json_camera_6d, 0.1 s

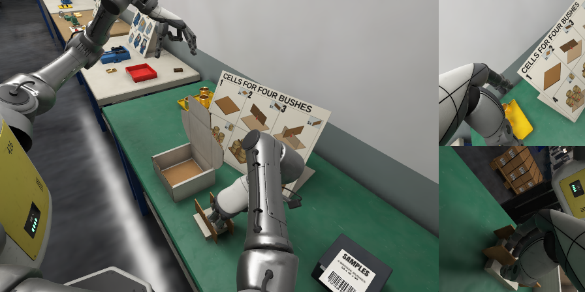R 19 195 672, -17 54 82, -87 31 -38, 22, tips 15 31 135, 25 70 136, 6 69 135, -11 44 71. L -148 -316 834, 0 78 63, -92 24 -30, 104, tips 9 10 133, 26 -112 135, 7 -113 135, -11 -43 71. Base. Camera 624, 0 -78 -63
{"right": {"position": [0.019, 0.195, 0.672], "rotation": [0.465, 0.781, -0.417, -0.869, 0.312, -0.384], "gripper": 0.022, "thumb": [0.015, 0.031, 0.135], "index": [0.025, 0.070, 0.136], "middle": [0.006, 0.069, 0.135], "ring": [-0.011, 0.044, 0.071]}, "left": {"position": [-0.148, -0.316, 0.834], "rotation": [0.388, 0.582, -0.715, -0.922, 0.241, -0.304], "gripper": 0.104, "thumb": [0.009, 0.010, 0.133], "index": [0.026, -0.112, 0.135], "middle": [0.007, -0.113, 0.135], "ring": [-0.011, -0.043, 0.071]}, "base": [0.000, 0.000, 0.000]}

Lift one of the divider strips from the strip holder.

{"right": {"position": [0.019, 0.195, 0.672], "rotation": [0.465, 0.781, -0.417, -0.869, 0.312, -0.384], "gripper": 0.017, "thumb": [0.016, 0.036, 0.135], "index": [0.025, 0.066, 0.136], "middle": [0.006, 0.066, 0.135], "ring": [-0.011, 0.044, 0.072]}, "left": {"position": [-0.148, -0.316, 0.834], "rotation": [0.388, 0.581, -0.715, -0.922, 0.242, -0.304], "gripper": 0.104, "thumb": [0.009, 0.010, 0.133], "index": [0.026, -0.112, 0.135], "middle": [0.007, -0.113, 0.135], "ring": [-0.011, -0.043, 0.071]}, "base": [0.000, 0.000, 0.000]}
